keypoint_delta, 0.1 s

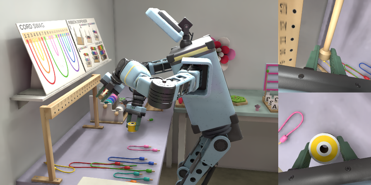R -49 617 1389, -22 94 -28, -74 3 67, 57. L -199 406 1284, -65 74 15, 74 67 -10, 24. Base. Camera 685, -1 29 96, 100 2 0

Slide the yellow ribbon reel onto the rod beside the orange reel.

R505476555492481475518500471 L500500500483484504518516499
